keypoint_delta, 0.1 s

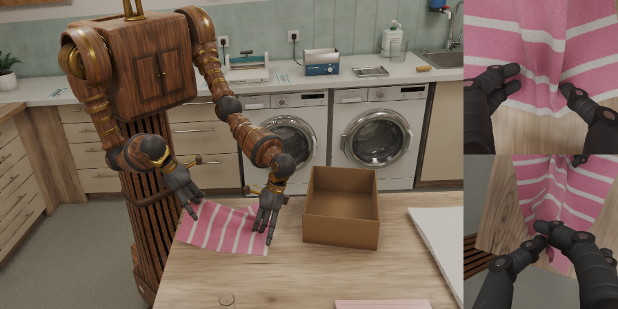R -177 687 1032, 40 90 18, 26 8 -96, 0, tips 0 -1 145, 23 1 145, 0 16 148, -23 84 142. L 30 809 1031, -33 94 5, 12 -1 99, 51, tips 0 35 145, 23 -34 147, 0 -33 147, -23 -103 129. Camera 827, -4 47 88, 100 9 0

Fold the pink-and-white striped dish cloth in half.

R500500500t500505498i500500500m500491497r500500500 L500504501501499504500500495t500500500i500500500m500499500r500501501
